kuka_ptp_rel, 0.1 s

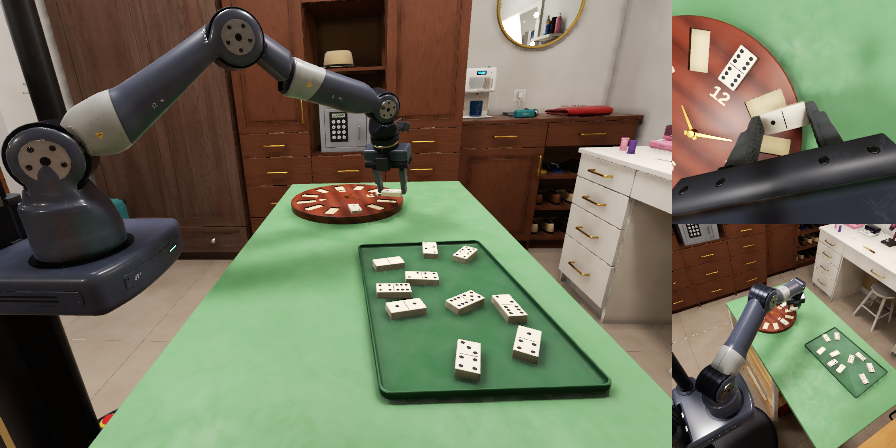R joints -28 66 42 12 57 -46, 649 364 64, 15 28 -95, 93 -36 4, 53. Torso joints 505. Base. Camera 583 -564 316, -9 93 -35, 100 8 -4

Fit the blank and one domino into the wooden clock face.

PTP_REL {A1 -0.60, A2 0.63, A3 -0.94, A4 0.39, A5 0.51, A6 -0.87}
GRIP(43.1)
